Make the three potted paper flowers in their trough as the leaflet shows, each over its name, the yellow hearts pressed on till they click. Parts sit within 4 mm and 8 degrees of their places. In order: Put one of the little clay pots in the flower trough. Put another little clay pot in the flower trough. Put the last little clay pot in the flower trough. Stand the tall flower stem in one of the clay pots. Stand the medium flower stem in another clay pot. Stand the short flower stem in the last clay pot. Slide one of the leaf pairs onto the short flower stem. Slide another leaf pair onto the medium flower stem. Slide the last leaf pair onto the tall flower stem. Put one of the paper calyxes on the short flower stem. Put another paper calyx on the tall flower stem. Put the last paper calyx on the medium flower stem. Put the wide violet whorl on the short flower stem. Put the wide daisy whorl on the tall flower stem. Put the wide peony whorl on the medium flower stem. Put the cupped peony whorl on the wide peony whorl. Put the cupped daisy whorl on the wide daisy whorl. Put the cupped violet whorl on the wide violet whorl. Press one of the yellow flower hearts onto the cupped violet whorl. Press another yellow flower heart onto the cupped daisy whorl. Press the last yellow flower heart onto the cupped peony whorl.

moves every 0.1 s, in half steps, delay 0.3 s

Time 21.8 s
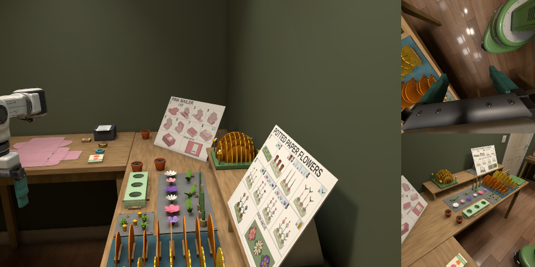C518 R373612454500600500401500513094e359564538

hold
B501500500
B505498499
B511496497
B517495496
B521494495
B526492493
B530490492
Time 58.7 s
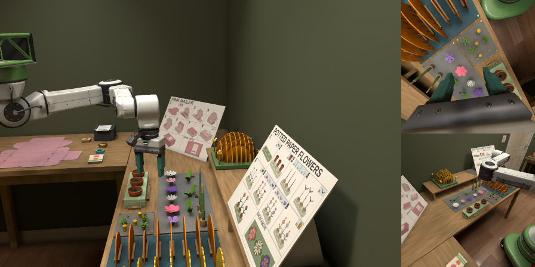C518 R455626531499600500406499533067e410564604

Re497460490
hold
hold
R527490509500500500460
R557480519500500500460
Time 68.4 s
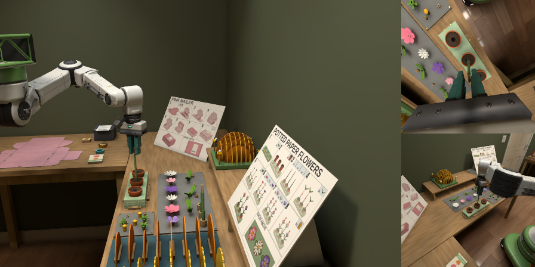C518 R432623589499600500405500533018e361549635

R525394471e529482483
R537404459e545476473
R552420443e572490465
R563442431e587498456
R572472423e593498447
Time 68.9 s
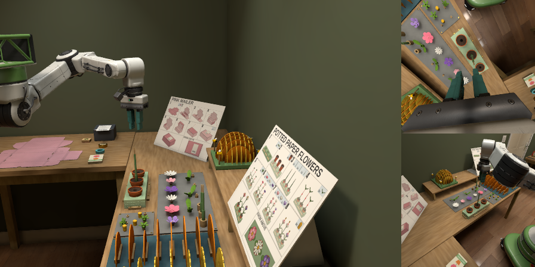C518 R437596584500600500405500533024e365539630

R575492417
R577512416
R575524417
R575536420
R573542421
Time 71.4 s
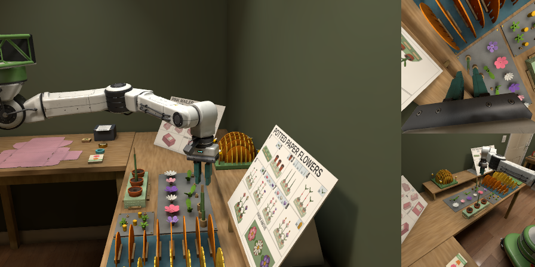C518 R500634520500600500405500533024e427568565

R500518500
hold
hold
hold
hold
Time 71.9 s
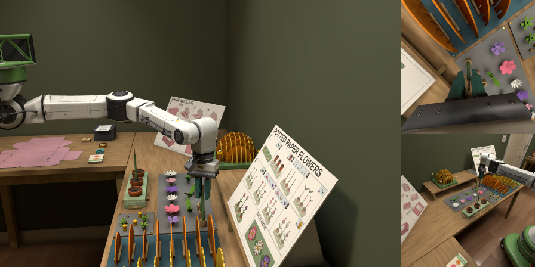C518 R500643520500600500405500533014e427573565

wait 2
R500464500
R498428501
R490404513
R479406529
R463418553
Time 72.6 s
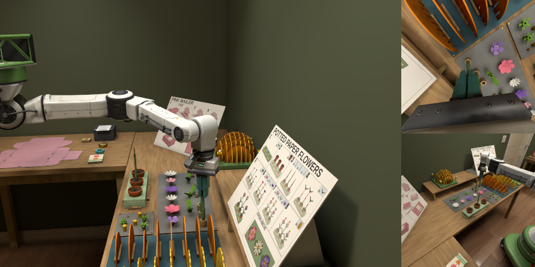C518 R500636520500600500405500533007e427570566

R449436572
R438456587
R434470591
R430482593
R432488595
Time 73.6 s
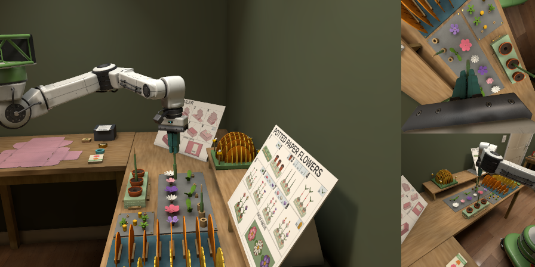C518 R472614556500600500405500533007e406553606

R432508595
R433512594
R432514592
R432516592
R433518594
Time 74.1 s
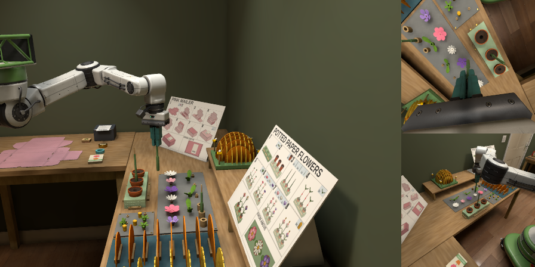C518 R454616580500600500405500533007e384552625

R433524594
R435532587
R450538566
R470540543
R487528520
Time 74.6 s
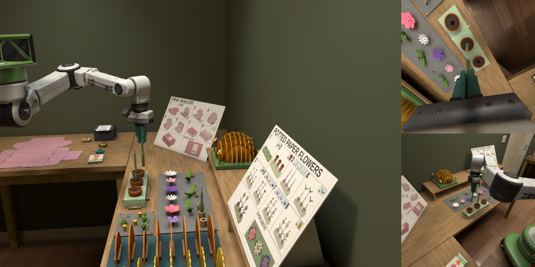C518 R436621604500600500405500533007e359555636

R495514506
R500504500
hold
hold
hold
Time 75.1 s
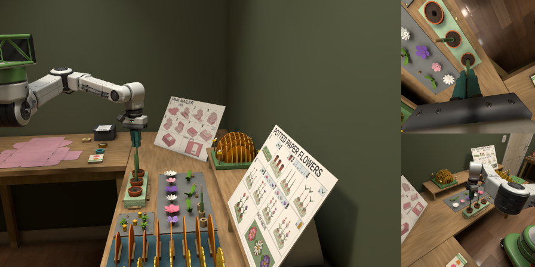C518 R430628612500600500405500533007e349559639

R500504500
R500512500501500502500
R499528498
R499540498
R500546500
R500544500
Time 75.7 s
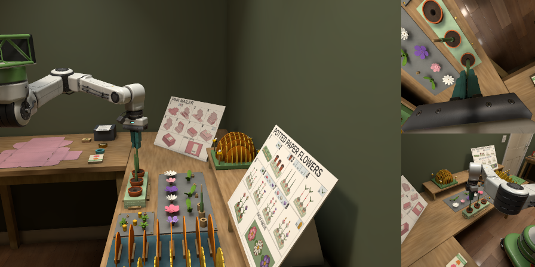C518 R430631612499600501405499533007e350561639

R500526500
hold
R500500500
hold
hold
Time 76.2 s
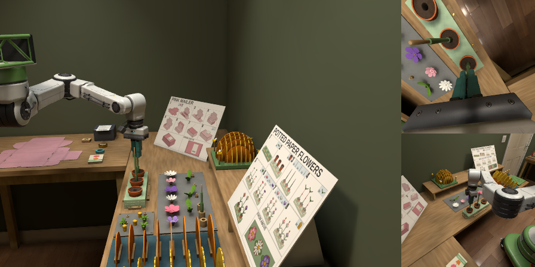C518 R430639612499600500405499533007e350566640

R500500500500500500511
hold
hold
hold
hold
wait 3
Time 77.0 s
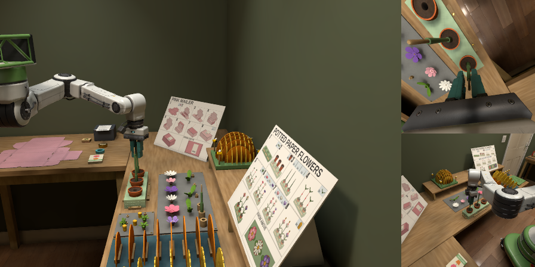C518 R430639612499600500405499533018e350566640

hold
hold
hold
hold
hold
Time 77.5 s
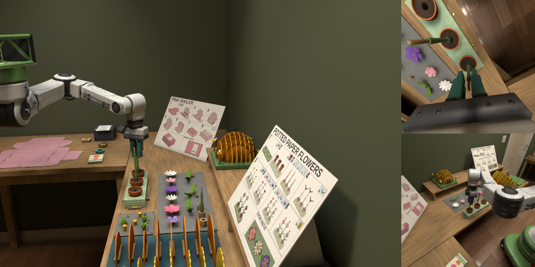C518 R430639612499600500405499533018e350566640

R500474500
R500444500500500500506
R500414497
R505398494
R510388487
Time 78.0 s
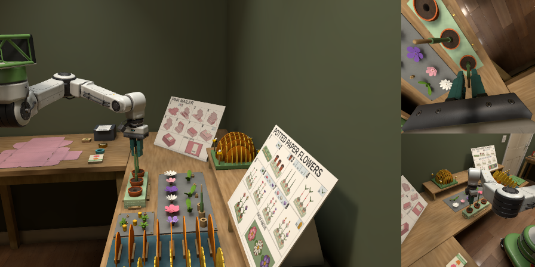C518 R430636612499600501405499533018e350565640

R517386479
R529392465
R541402451
R555424433
R563446421499500498500
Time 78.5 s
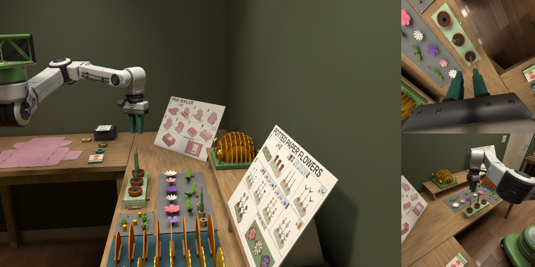C518 R433607607499600501405499533024e353547636

R572474413
R575494410
R575514407
R573524411
R572534413
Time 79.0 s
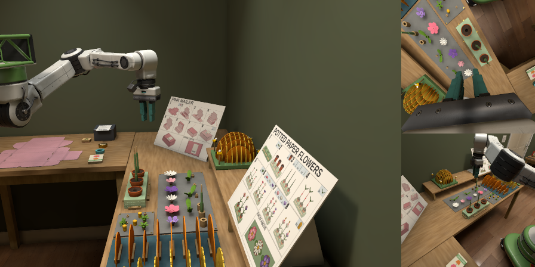C518 R449595590499600500405499533024e369540629

R570540414
R571546415
R570550417
R568554418
R567558419
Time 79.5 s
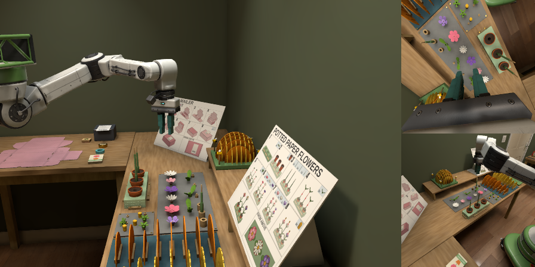C518 R468602568499600500405499532024e393543615

R566562422
R565564423
R561568426
R558570431
R544568449500500497500
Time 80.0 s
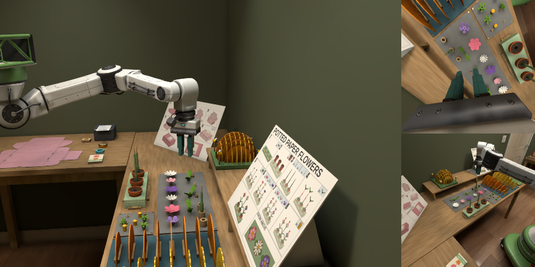C518 R486617547499600500405499532024e413554596

R529558468
R513534487
R504512495
hold
hold
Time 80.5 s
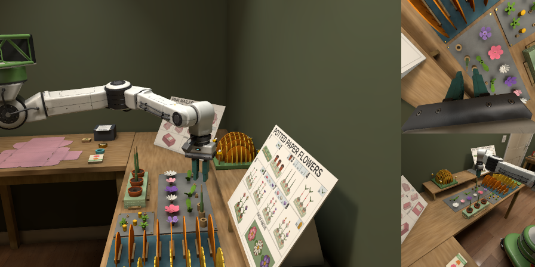C518 R498634534500600500405500533024e424567576

hold
hold
R501498502
hold
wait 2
R500530500
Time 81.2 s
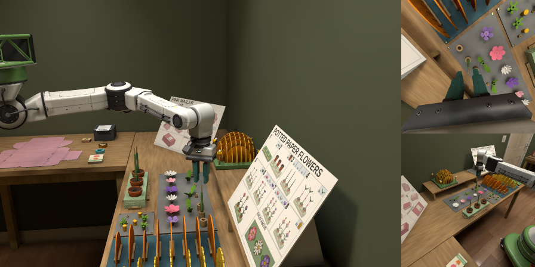C518 R498634534500600500405500533024e424567576

R500558500
R498572501
R500562500500500500483
R500542500
hold
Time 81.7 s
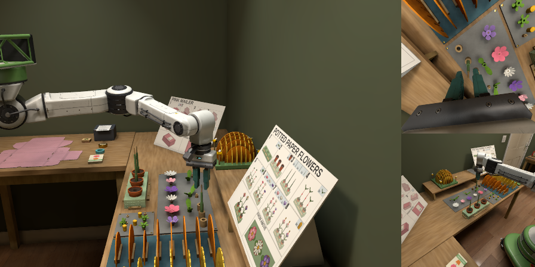C518 R498642534500600500405500532024e424570576

hold
hold
hold
hold
R499500498
hold
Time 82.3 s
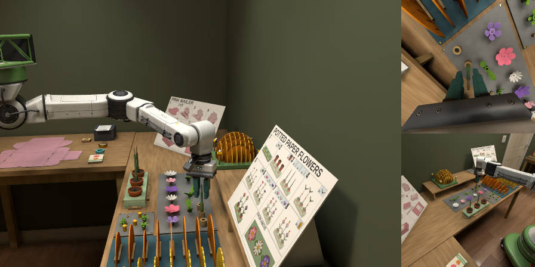C518 R498649534500600500405500532024e424575575

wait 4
R499502498
hold
hold
R499468498
R497432500
R491404504
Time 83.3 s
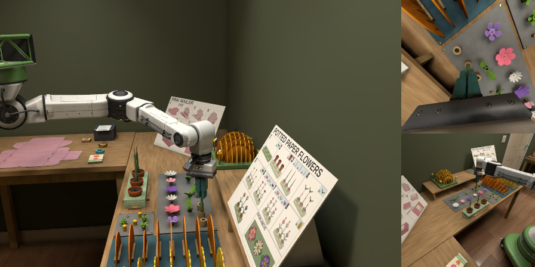C518 R498649534500600500405500532007e424575575

R477402513
R455412527
R433428538
R415450547
R406468552
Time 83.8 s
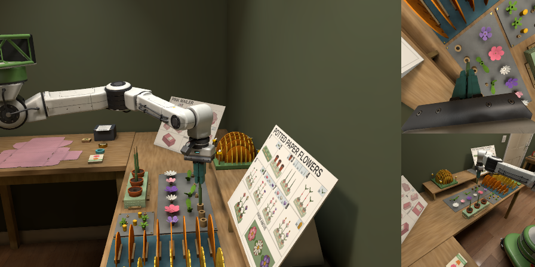C518 R496632535500600500405500532007e423565579

R401486555
R400496554
R400504554
R400512554
R401518555
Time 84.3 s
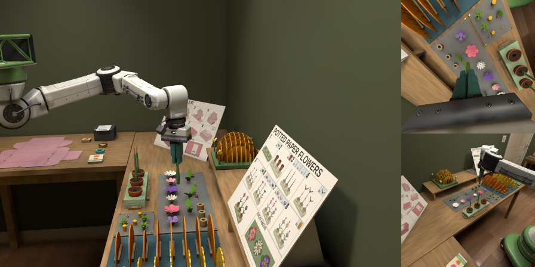C518 R475621546501600500405501532007e409554602

R402522552
R404530553
R411538548
R434544535501500502500
R460544520
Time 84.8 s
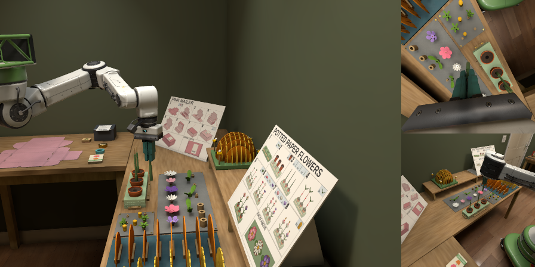C518 R449624559501600500405501533007e390552621

R482532509
R494516505
R500506500
hold
hold
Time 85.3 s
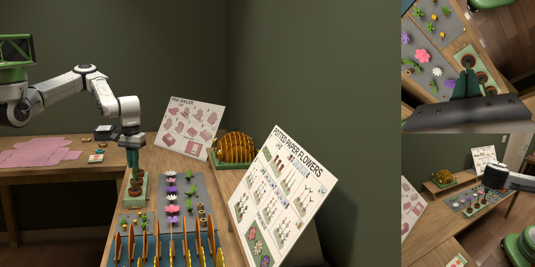C518 R434634567500600501405500532007e378556629

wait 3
R499502498
R499506498
R499512498
R500524500
R500538500
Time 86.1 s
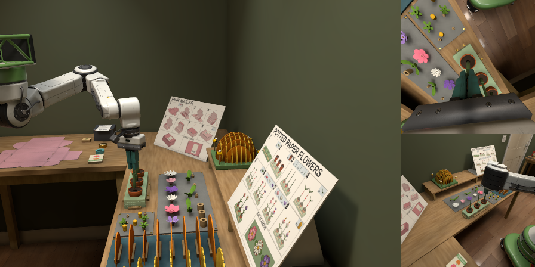C518 R434635567500600501405500532007e378556629

R502546499
R500544500
R500526500
R500508500
hold
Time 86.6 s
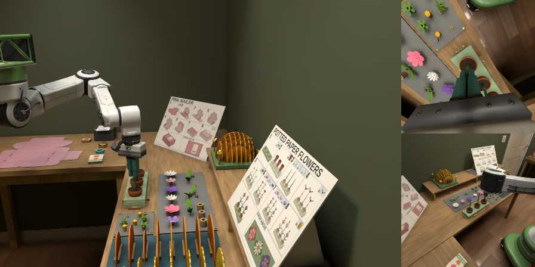C518 R434644567500600501405500533007e380563629

hold
hold
R500500500501500502511
hold
hold
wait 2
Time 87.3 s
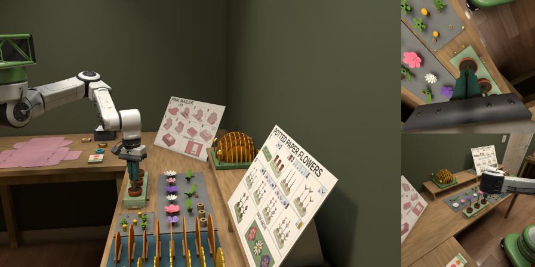C518 R434645566499600501405499533007e380563629

hold
hold
hold
hold
R500474500
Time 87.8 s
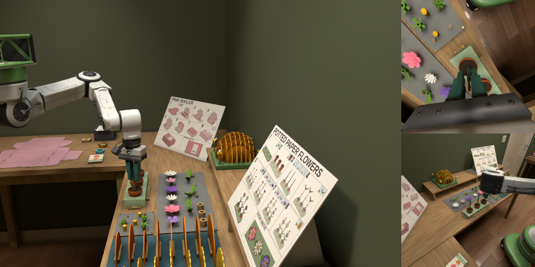C518 R434645567499600501405499533018e380563629

R500448500500500500510
R502422499500496500500
R505408496498490501500
R512398493499486498500
R523398490500484500500
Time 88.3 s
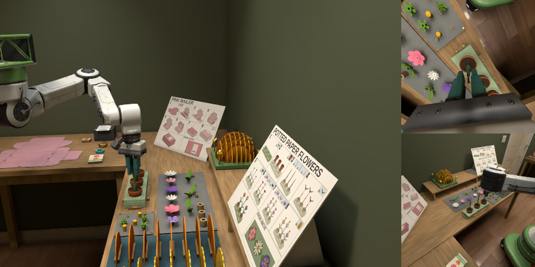C518 R434636567499600501405499532018e379557629

R543408480500486500500
R561426471500486500500
R579460465500486500500
R591494461500486500500
R594524458500486500500
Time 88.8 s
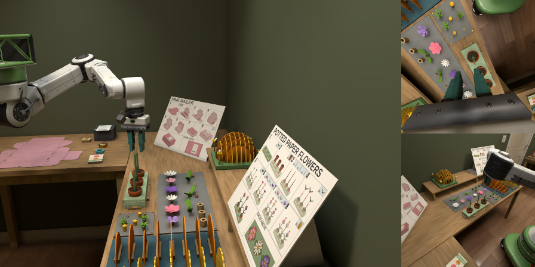C518 R441614564500600501402500520028e380545625

R588544461500484500500
R583558464499484498500
R577568466500486497500
R573576470500486497500
R568582471502486499500
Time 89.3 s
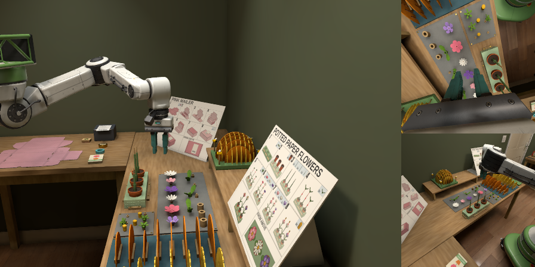C518 R463617554499600500400499507028e398547612

R559588475502486499500
R550594477500486497500
R541600484500486497500
R532600489499486498500
R518586494499488498500
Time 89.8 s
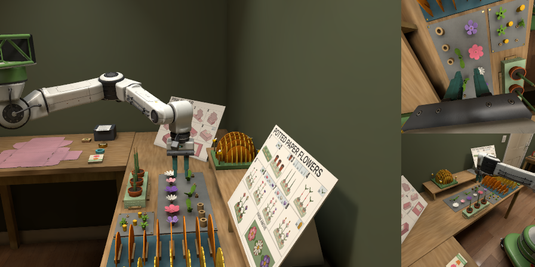C518 R481637547499600500400499494028e413561599

R508566497500492497500
R502538499
hold
R498502501500500500500
hold
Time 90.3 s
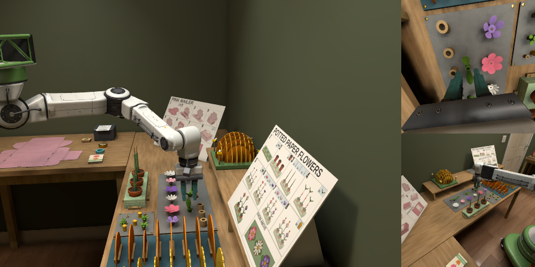C518 R487658545500600500401500484028e418575591

R500498500
R500508500
R500528500
R500544500
R500544500
R500534500500500500485
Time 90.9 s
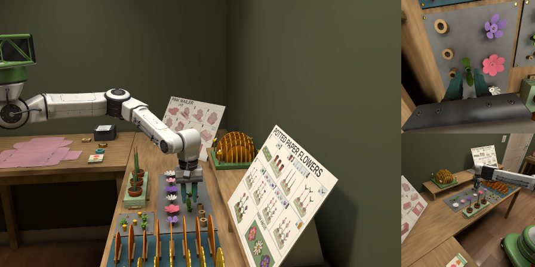C518 R487661545500600500401500484028e418577591

R500518500
hold
hold
hold
hold
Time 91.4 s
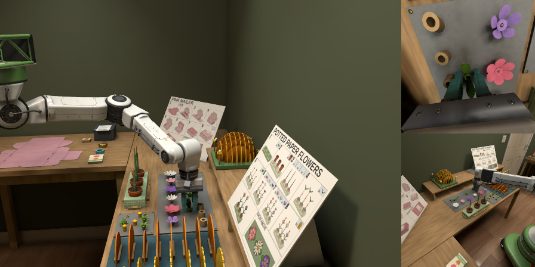C518 R487668545500600500401500484024e418582589

hold
hold
R500482500
R497462500
R485436507503500500500
R469420516506502501500
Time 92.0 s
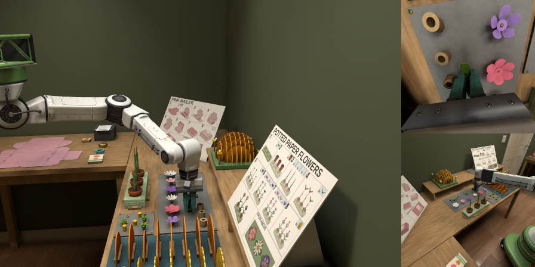C518 R487668545500600500401500484015e418582589

R449414526507504500500
R434420533507504502500
R425428537507502502500
R422432539507502502500
R418436540507502502500
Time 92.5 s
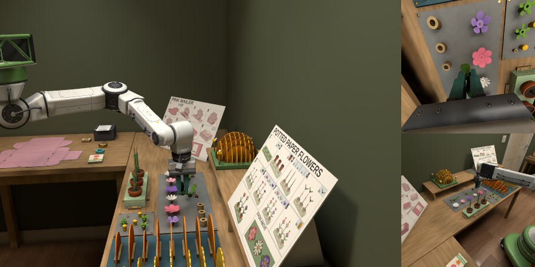C518 R479650549500600504401501486015e415570596

R413442541507504502500
R413446541508504501500
R412450542508502501500
R410458544507502502500
R414472543507502502500
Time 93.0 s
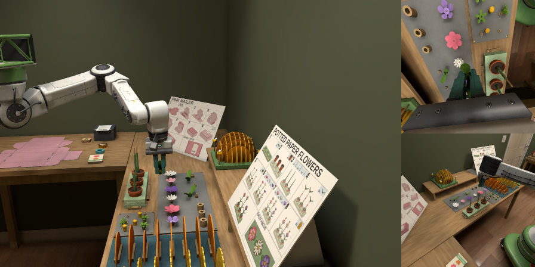C518 R458634558500599510401501489015e402555611

R436496531505502504500
R462516516504502502500
R485520507
R495512504
hold
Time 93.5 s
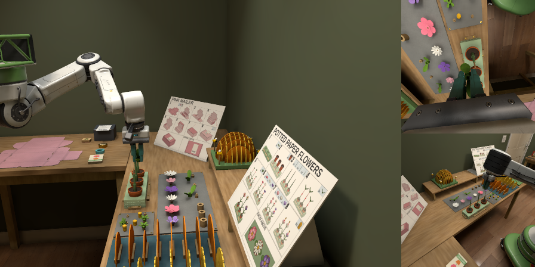C518 R438627567499599516400500491015e386544621

hold
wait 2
R489506496
R478516491500502500500
R481532492
R494544495
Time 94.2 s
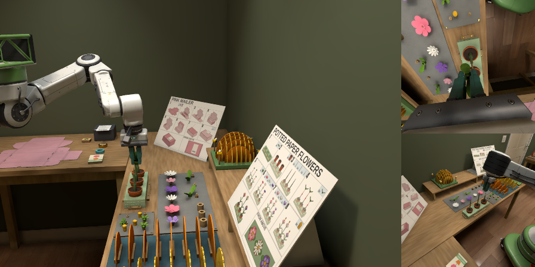C518 R436630568499599517400500491015e385545622

R500546497
R499540498
R499524498
hold
R500500500
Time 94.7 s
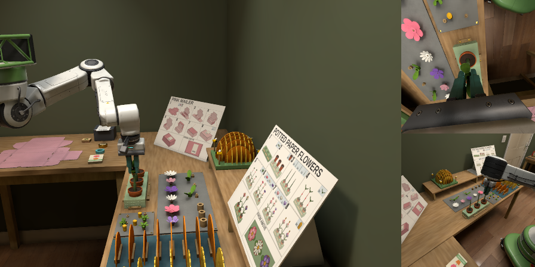C518 R434640566499599517400500492015e388552622

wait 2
R501504502484500499500
R500510503472500499500
R499526506474500499500
R500538500484500499500
R500536500
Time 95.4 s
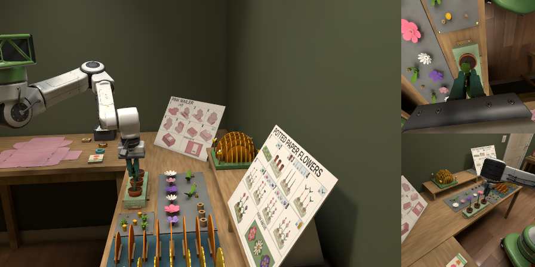C518 R434641566499599513400500492015e386554624

R498526501
R500514500
R500508500500500500511
hold
hold
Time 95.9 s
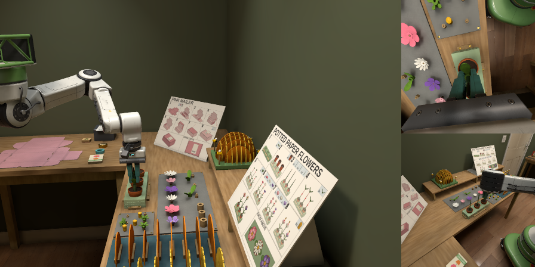C518 R434649567500600500400500492015e381562629

hold
hold
hold
hold
hold
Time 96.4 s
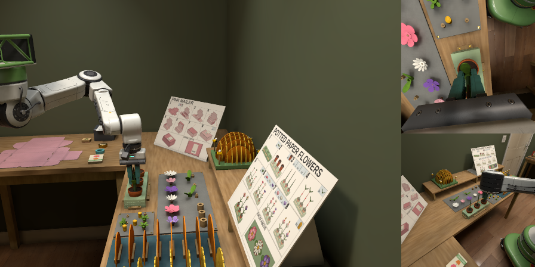C518 R434650567500600500400500492021e381563629

R500476500
R500448500
R501422502497502500503
R502410506493504500500
R506402518490506500500
R513404533490506500500
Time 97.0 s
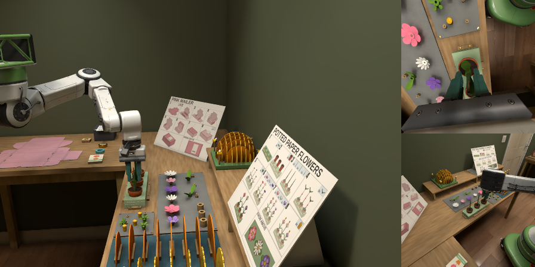C518 R434645567500600500400500492026e380559629

R524422555490506500500
R535446572488506501500
R547480582488506501500
R556508583490506500500
R559530578490506500500
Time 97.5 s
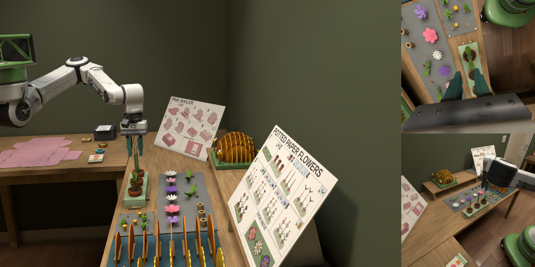C518 R436622574501600493400500497029e370548631

R563542573490506500500
R567552565490506500500
R568558556490506500500
R569562551492506499500
R572564545493506500500
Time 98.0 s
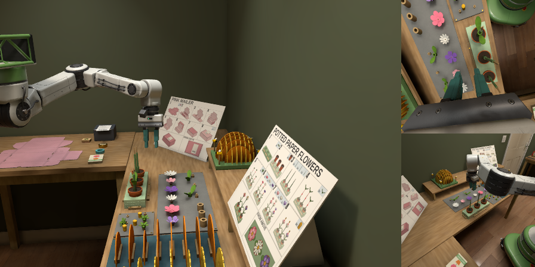C518 R450624595499598482400500502029e369557633

R574566541493506500500
R575566536490506500500
R571564527492506499500
R566560520493504500500
R555554513494504499500
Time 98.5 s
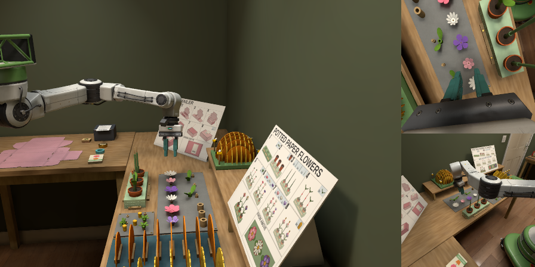C518 R468640609498596473400500508029e384572628

R542550508
R525538503499502498500
R513518500
R504504499500500500500
hold
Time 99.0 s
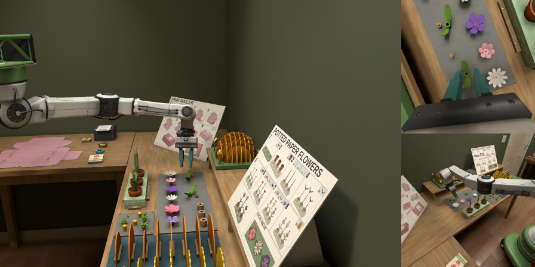C518 R482655615496594466401500512029e403584611

hold
hold
hold
hold
R501498502
